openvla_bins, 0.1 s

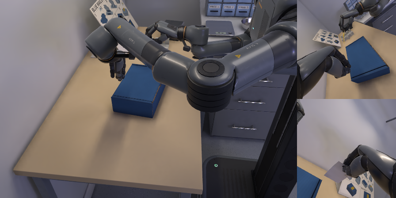R -1 -255 1129, -72 37 58, -63 -70 -33, 0, tips 17 41 122, 24 51 124, 6 52 124, -12 44 118. L -102 -83 943, 4 74 67, -9 67 -74, 0, tips 16 -40 123, 24 -52 125, 6 -50 124, -13 -52 121. Base. Camera 699, -3 -78 -63

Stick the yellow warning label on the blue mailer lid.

125 141 115 130 124 132 0 128 128 129 128 128 128 128 127 127 128 128 128 130 125 135 128 129 128 0 128 128 128 128 128 128 128 128 128 128 128 128 128 128 128
